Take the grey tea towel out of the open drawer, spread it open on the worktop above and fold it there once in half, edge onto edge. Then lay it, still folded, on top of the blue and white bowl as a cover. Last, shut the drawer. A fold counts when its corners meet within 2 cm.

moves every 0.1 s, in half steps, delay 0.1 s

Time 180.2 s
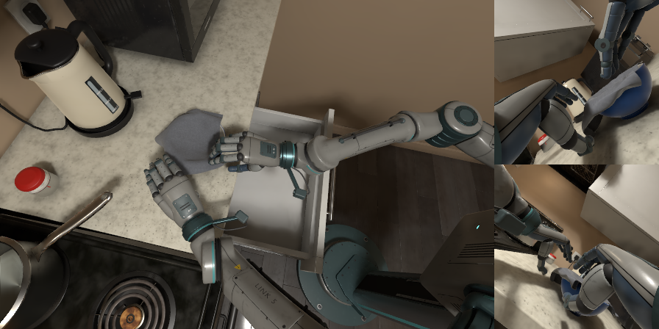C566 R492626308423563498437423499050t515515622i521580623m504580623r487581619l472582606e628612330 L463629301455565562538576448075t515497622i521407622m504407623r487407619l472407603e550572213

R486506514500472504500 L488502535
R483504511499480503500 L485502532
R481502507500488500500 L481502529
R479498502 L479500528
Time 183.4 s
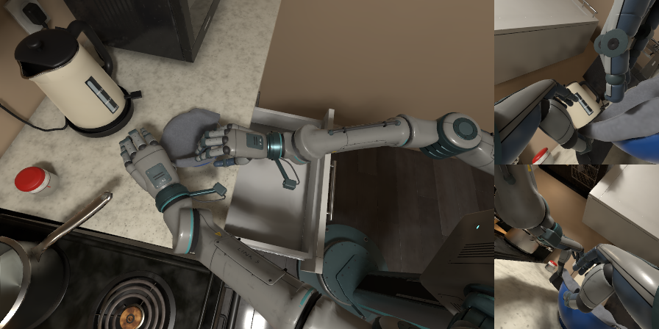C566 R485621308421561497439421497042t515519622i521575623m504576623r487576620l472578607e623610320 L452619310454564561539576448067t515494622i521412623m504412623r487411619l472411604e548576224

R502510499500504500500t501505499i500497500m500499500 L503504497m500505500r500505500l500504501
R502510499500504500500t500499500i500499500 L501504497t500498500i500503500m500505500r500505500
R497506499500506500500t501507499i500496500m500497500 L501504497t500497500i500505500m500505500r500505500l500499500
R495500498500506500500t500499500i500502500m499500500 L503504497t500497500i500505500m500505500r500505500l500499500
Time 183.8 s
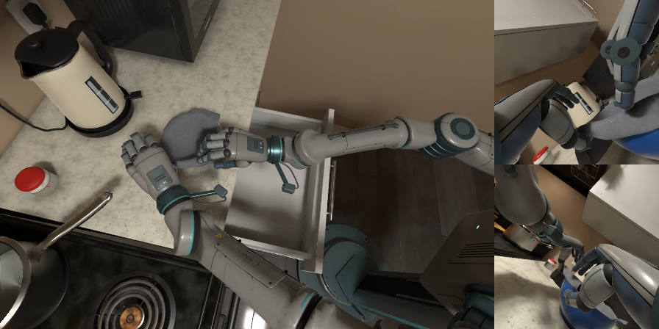C566 R485623307421561500439421500038t515521621i521573623m504574623r487576620l472578607e623611321 L452620310454565561538576448057t515490622i521418623m504418623r487418619l472414605e548576224

R495498498500506500500i500502500m500501500 L503504497t500496500m500505500r500505500l500501500
R493498499500506500500 L503502497t500496500i500505500m500505500r500505500l500503501
R493500499500506500500t500499501 L501502497t500496500i500505500m500505500r500505500
R493500499500506500500 L501504497t500496500i500505500m500505500r500505500
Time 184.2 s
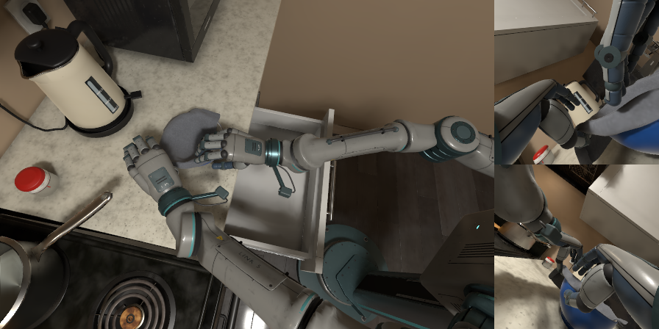C566 R484623307421561503439421503040t515520622i521575623m504575623r487576620l472578607e622611318 L453620309454564561538576448046t515485622i521424623m504425623r487424619l472416606e548575223

L501506497t500496500i500505500m500505500r500505500l500504501
L503504497i500505500m500505500r500505500l500504501
Lt500497500i500505500m500505500r500505500l500505501e496504491
L503502497t500495500i500506500m500505500r500505500l500505501
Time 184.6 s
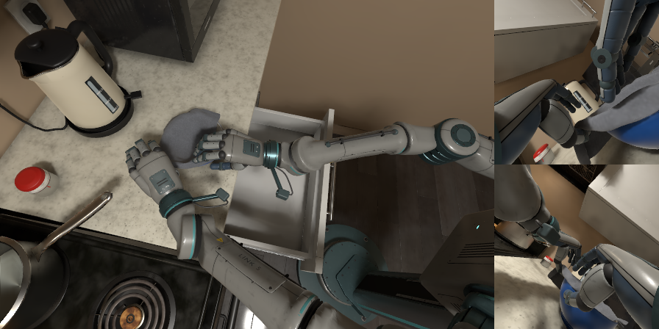C566 R483623307421561505439421504040t515520622i521575623m504575623r487576620l472578607e621611317 L453621308454564561538576448036t515482622i521430623m504431623r487431619l472420607e548576222

L500504496t500495500i500505500m500505500r500505500l500505501
L501504497t500495500i500506500m500505500r500505500l500505501
L502504499t500495500i500506499m500505500r500505500l501505500
L503504497t499494500i500505499m500505500r500505500l501504500
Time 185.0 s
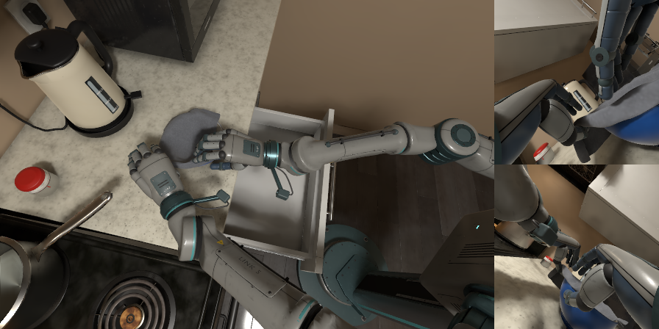C566 R483623307421561505439421504040t515520622i521575623m504575623r487576620l472578607e621611317 L454622308454564561538576448025t516476622i521437623m504437623r487437619l472426608e548576221

L503504497t499494500m500505500r500505500l500504500
L503504497t500494500m500506500r500505500l500505500
Lt500494500m500506500r500505500l500505500
L501502497t500494500m500506500r500505500l500505500
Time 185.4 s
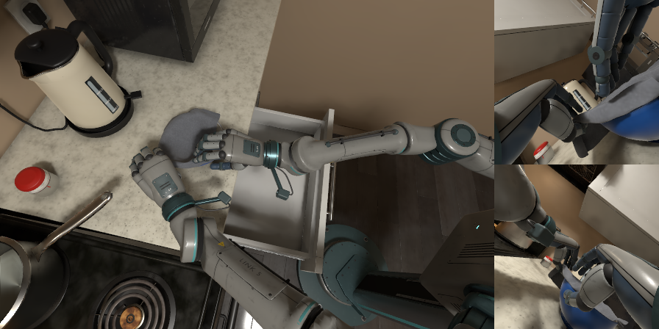C566 R483623307421561505439421504040t515520622i521575623m504575623r487576620l472578607e621611317 L454623307454564561538576448011t515468622i521440622m504445623r487444619l473433608e548576220

L501502497t500494500i500496501m500506500r500505500l500505500
L503504497t500494500m500506500r500505500l500505500
L503504497t500494500r500505500l500505500
L500504496t500494499i500499500l500505500
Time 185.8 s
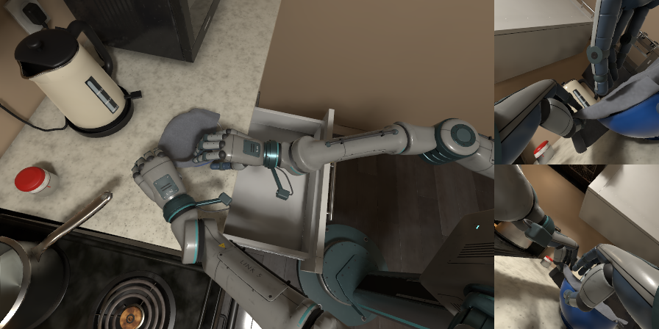C566 R483623307421561505439421504040t515520622i521575623m504575623r487576620l472578607e621611317 L455623306454564561538577448003t515462623i521436623m504451624r487450620l472439608e548576219

L500504496t500493499l500505499
L503504497l500506499
Lt499494499
L502502499t499493499l500501500
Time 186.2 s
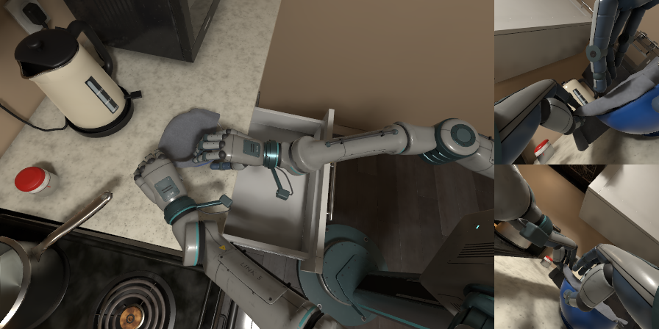C566 R483623307421561505439421504040t515520622i521575623m504575623r487576620l472578607e621611317 L455624306454564561538576448001t516459623i521436623m504450625r487452620l472446607e548576219

Lt500495498i500503500m500504498r500499500l500502500
Lt500488495i500507499m501506497l500503500
Lt501482491i500510498m501508496
Lt501481491i500510498m501509496
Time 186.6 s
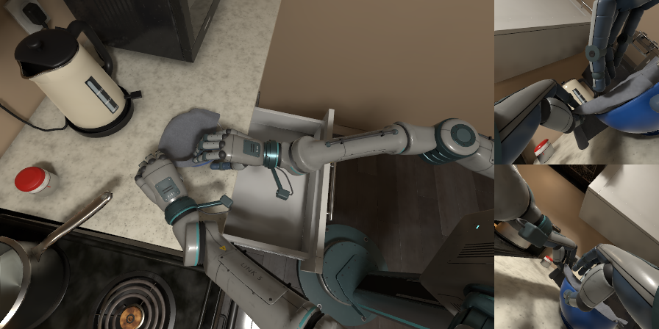C566 R483623307421561505439421504040t515520622i521575623m504575623r487576620l472578607e621611317 L455624306454564561538576448000t517456622i521440622m504450624r487451620l472449606e548576219

Lr500501500
Lt501482491
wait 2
L502500495m502507496
L506498489
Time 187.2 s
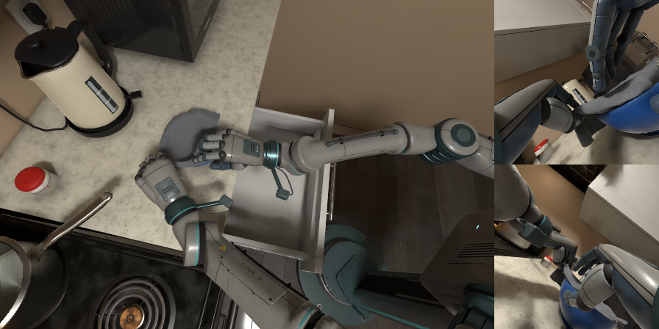C566 R483623307421561505439421504040t515520622i521575623m504575623r487576620l472578607e621611317 L455624306454564561538576448000t517455622i521441622m503451624r487452620l472449606e548576219

L512494480
L516492474497500499500
L520492468
L524492463497500497500
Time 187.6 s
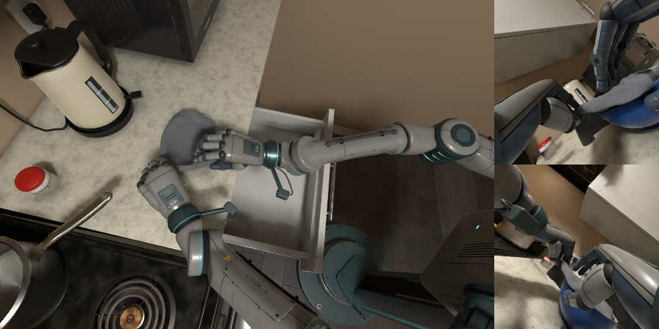C566 R483623307421561504439421504040t515520622i521575623m504575623r487576620l472578607e621611317 L459623300455565561539576447000t517455622i522441622m504450624r487452620l472449606e550572213

L525494460
L526494464
L527496465497502499500
L528498467497500497500
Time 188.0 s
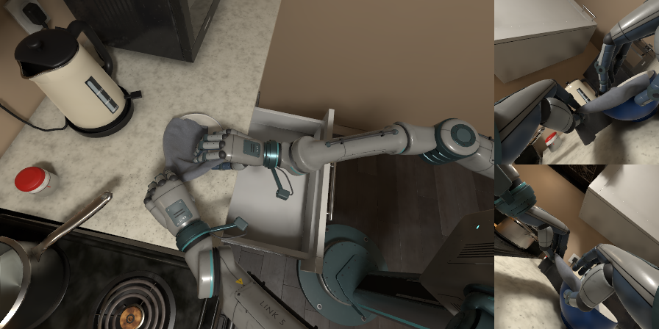C566 R483623307421561504439421504040t515520622i521575623m504575623r487576620l472578607e621611317 L465622292456567560539574446000t517455622i522441622m504450624r487452620l472449606e555568205

L529498469497500497500e525476481
L529498471e529470497
L526500474497500499500e529468512
L522502478497500497500e526470517
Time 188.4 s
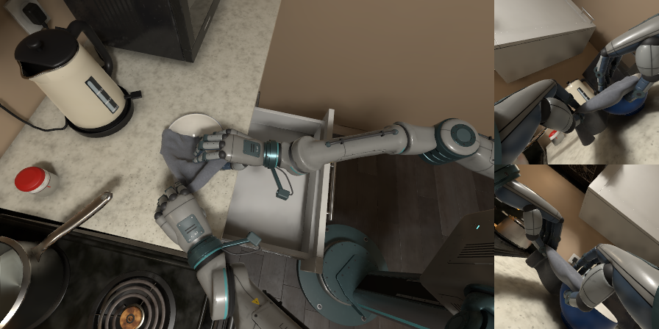C566 R483623307421561504439421504040t515520622i521575623m504575623r487576620l472578607e621611317 L471622286456568559540573445000t517455622i522441622m504450624r487452620l472449606e561562203

L516500485e519478516
L509500490e512486514
R500500500 L504500494
hold
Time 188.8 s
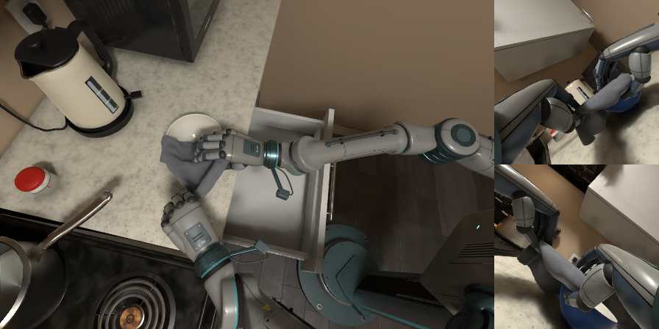C566 R483623307421561504439421504040t515520622i521575623m504575623r487576620l472578607e621611317 L473622283457569558541572444000t517455622i522441622m504450624r487452620l472449606e564559206

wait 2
R500506500
R497512499
R489510500
R484502498
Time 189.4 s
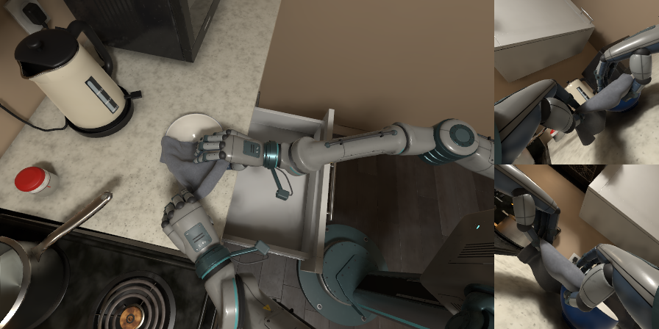C566 R483625307421561504439421504040t515520622i521575623m504575623r487576620l472578607e620612315 L474622283457569558541572444000t517455622i522441622m504450624r487452620l472449606e564559206

R490492497
R497484499
R505480502
R509482501
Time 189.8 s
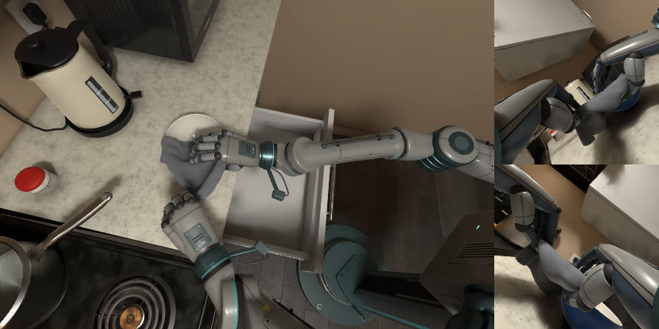C566 R481622307421561504439421503040t515520622i521575623m504575623r487576620l472578607e620610313 L473622283457569558541572444000t517455622i522441622m504450624r487452620l472449606e564559206

R511486500
R513486499
R515486500e512490525
R517486500e512490525
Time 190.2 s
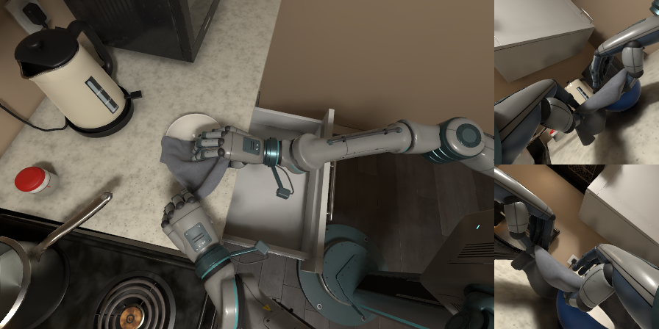C566 R484619307421561505439421504040t515520622i521575623m504575623r487576620l472578607e622607318 L473622283457569558541572444000t517455622i522441622m504450624r487452620l472449606e564559206

R514488499e510488520
R512490497e508488514
Re505492507
hold
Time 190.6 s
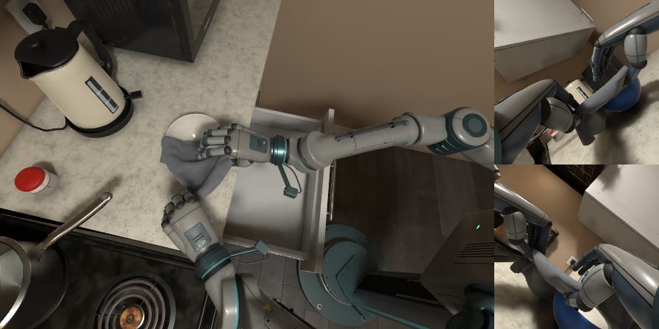C566 R487617306421561505439421504040t515520622i521575623m504575623r487576620l472578607e624605321 L474622283457569558541572444000t517455622i522441622m504450624r487452620l472449606e564559206

R500500500
hold
Rt500506500i500496500m500495500r500495500l500495501
R502500499500502500500
R502502499t500505500i500496500m500495500r500495500l500494500
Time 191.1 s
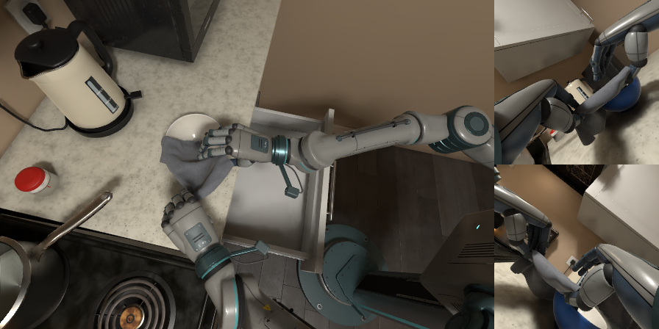C566 R487617306421561505439421504033t515524622i521572623m504571623r487572620l472574608e624605322 L473622283457569558541572444000t517455622i522441622m504450624r487452620l472449606e564559206

R502504499500502500500t500505500i500496500m500495500r500495500
R502504499t500505500i500496500m500495500r500495500l500496500
R502504499t500505500i500496500m500495500r500495500l500494500
R503504501500502500500t500505500i500496500m500495500r500495500l500494500
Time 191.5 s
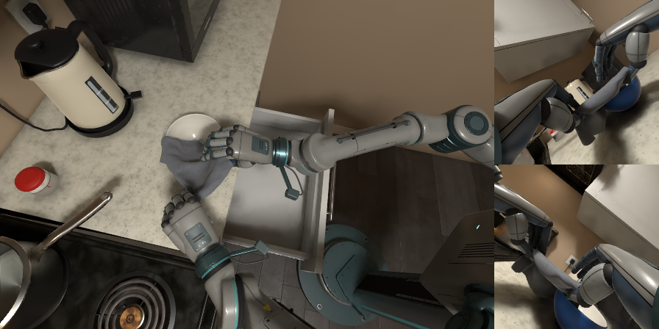C566 R487617306421561506439421504022t515530622i521567623m504565623r487566620l472568608e624605322 L473622283457569558541572444000t517455622i522441622m504450624r487452620l472449606e564559206

R504504499t500505500i500495500m500495500r500495500l500495500
R504504499500502500500t500505500i500495500m500495500r500495500l500495500
R502504499t500505499i500495499m500495500r500495500
R502504499500502500500t500505499i500496499m500495500r500495500l500496500
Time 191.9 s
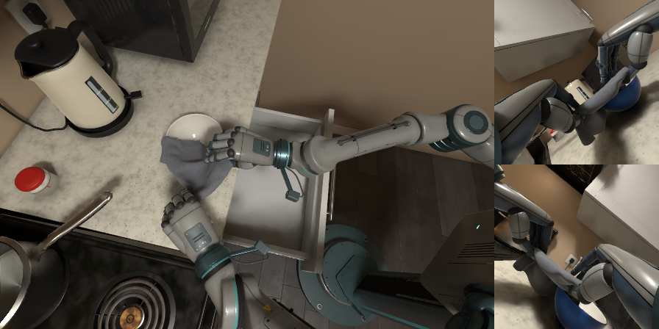C566 R488618306421561507439421506009t515536622i521561622m504559623r487559620l472561608e624605323 L473622283457569558541572444000t517455622i522441622m504450624r487452620l472449606e564559206

R502504499t500504500m500495500r500494500l500496500
R502504499500502500500t500503500i500500501m500495500r500494500l500495500
R504504499t500504500m500495500r500494500l501495499
Rt500504500m500495500r500494500l501495499
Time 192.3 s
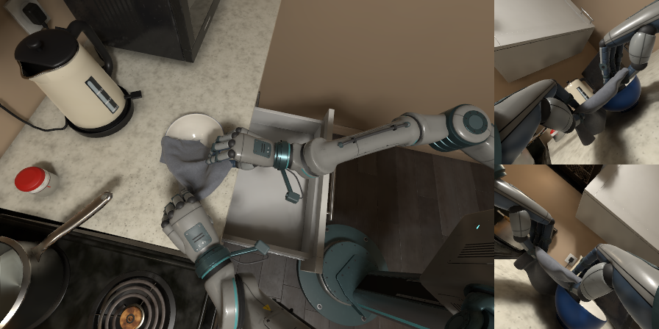C566 R488619306421561508439421506001t515540622i521560622m504553623r487552620l472556607e625605323 L473622283457569558541572444000t517455622i522441622m504450624r487452620l472449606e564559206

R502504499500502500500t500504500i500497499m500495500l500496499
R502504499t500505500i500496499l500499500
R501504497t499506499m500496499l500497499
R502502499t499507499i500502501
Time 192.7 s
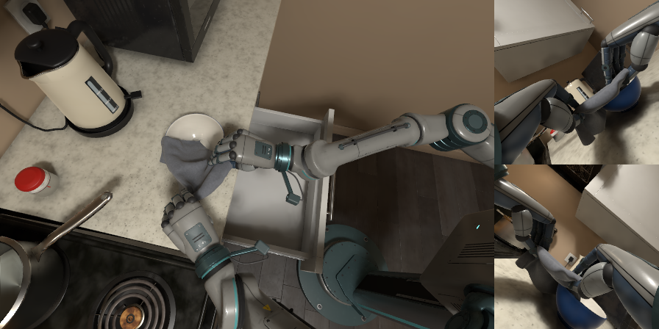C566 R489620306421561509439421507000t516542623i521557622m504551625r487548620l472552607e625606323 L473622283457569558541572444000t517455622i522441622m504450624r487452620l472449606e564559206

Rt499503499
Ri500498499
Ri500496499
Ri500501500
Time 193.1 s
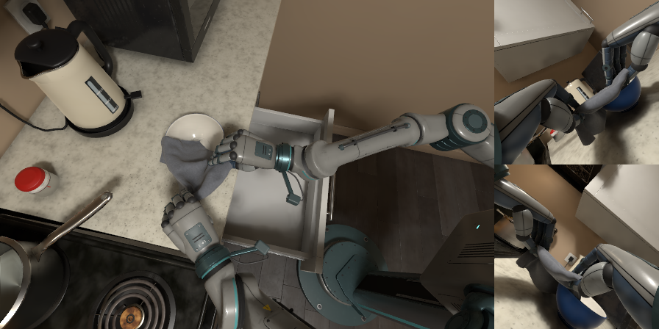C566 R489620306421561508439421507000t515542623i521558622m503551625r487548620l473550606e625606324 L473622283457569558541572444000t517455622i522441622m504450624r487452620l472449606e564559206

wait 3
Rt500506498i500504501m501495498r500503500l500503501
Rt501513495i499500500m501493497 Lt500486494i499505499m501507497
Rt502519491i499495499m501491496r500502500 Lt499490495i499504499m501506497
Rt501520490i500493498 L499500498t499492496i499503499m500505497e501498508
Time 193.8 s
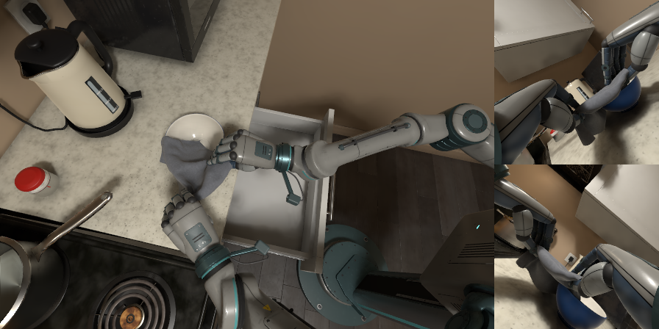C566 R489620306421561508439421507000t517545622i521561622m504551625r487550620l472552607e625606324 L473622283457569558541572444000t517455622i521440622m504450624r487452620l472449606e564559206

Rm501491495 L497500497t498493497i500502499e502494516
Rr500499500l500499500 L493498494501500502500t498494498i500501500m500504498e502496516
L491496488t498495499e501498513
L490498485503500501500t498496499i500501500e500498511
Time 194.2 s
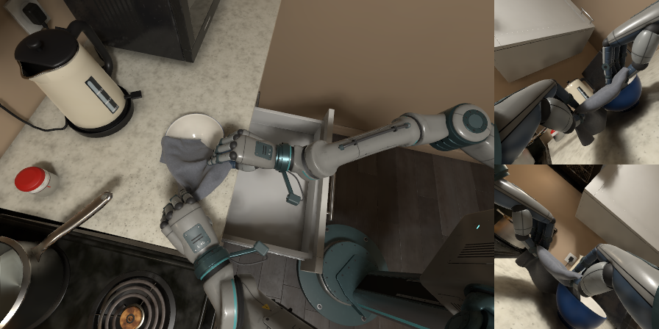C566 R489620306421561508439421507000t518546622i521561622m504551624r487550620l472552607e625606324 L473621282457569558541572444000t517455622i521440622m503450624r487452620l472449606e564558209

L490496487e498498512
L490498487503500501500t498497499i500501500e498500512
L490496487e498500512
L490496487501500502500e499500513
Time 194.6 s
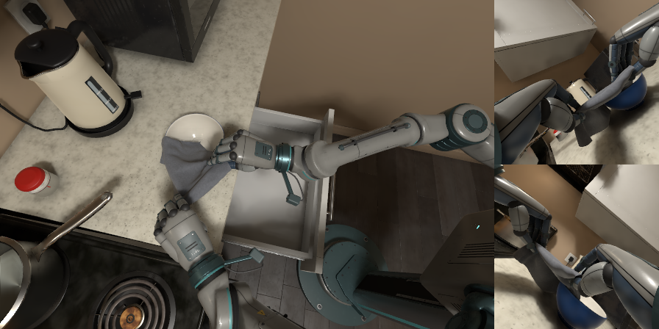C566 R489620306421561508439421507000t518547622i521561622m504551624r487550620l472552607e625606323 L470621279457568560540574446000t517455622i521439622m503450624r487452620l472449606e564558212

L491498488501500502500t498497499e499500513
L495500493m501503499e499500507
Le499500503
hold
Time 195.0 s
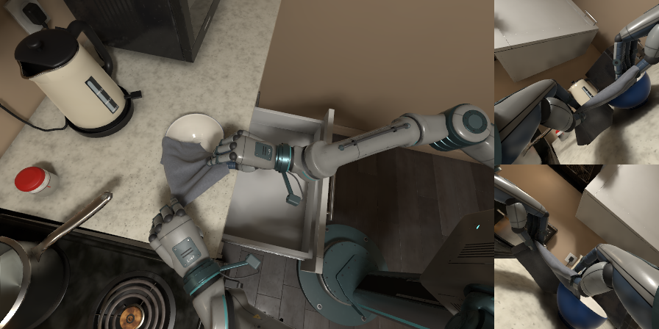C566 R489620305421561508439421507000t518547621i521561622m504551624r487550620l472552607e625606323 L469620277456567560540574446000t519456623i521439622m504451624r487452620l472449606e564558213

L499500498t497497498
hold
hold
R504500499 L503504497e502498506
R507500495 L507508495t497493497i500503499m500504498e504496516
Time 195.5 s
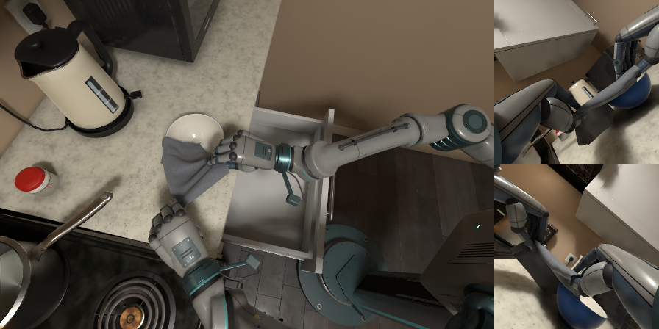C566 R489620305421561508439421507000t518547621i521561622m504551624r487550620l472552607e625606324 L469620277456567560539574446000t519456622i521439622m504451624r487452620l472449606e564557214

R512500491 L512514493497500499500t498487494i499506499m500506497e508492525
R517502489500502500500e508500514 L518520491497500497500t499481491i499509498m501507496e511492532
R523506487e512500519 L526526490496498495500e515490537
R526508490e515498522 L534528493494498496500e518490540
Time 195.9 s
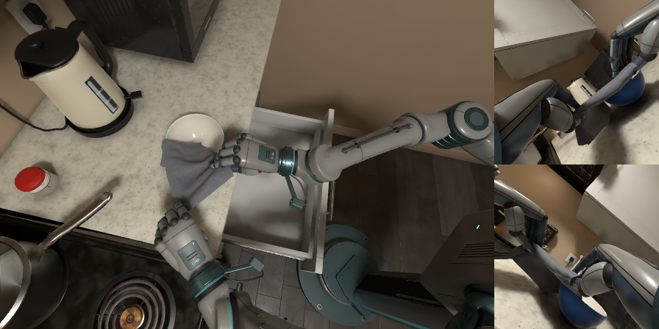C566 R492620303422561509439421507000t518547621i521561622m504551624r487550620l472552607e627605326 L472624275457569559541573445000t519454622i521440622m504452623r487452620l472449606e566556221

R532510494e519498527 L539528495494500496500e520490544
R535514497e520500529 L540528497494498496500e521492548
R535518501499500498500e522500528 L539528502494498496500e520494546
R534520504e522502528 L539526502494498496500e519494531
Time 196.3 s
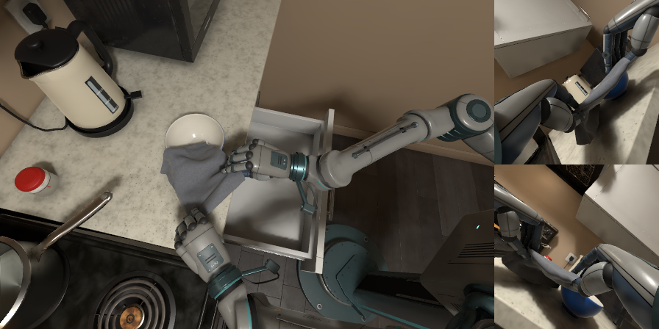C566 R499623302421561509439421507000t518547621i521561622m504551624r487550620l472552607e631605332 L481630274458572555544569442000t519454622i521440622m504451624r487452620l472449606e571554230

R533522506e521504526 L538524504496498495500
R532524509501500497500e520504524 L536520505497498497500
R530526512500502496500e520504522 L535520506497498497500
R529526512499502496500 L533518508497500497500
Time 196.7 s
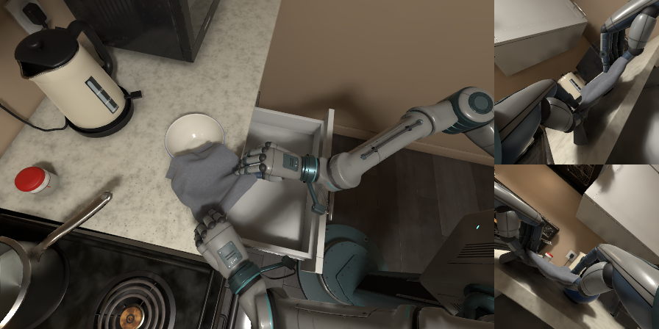C566 R506628303422562510438422507000t518547621i521561622m504551624r487550620l472552607e635606338 L489635275459575552546566441000t519454622i521440622m504451624r487452620l472449606e575552233

R524528512499502496500 L529516508497500499500
R520526512 L524514506497500499500
R514524509 L519514503
R511520506 L513512501
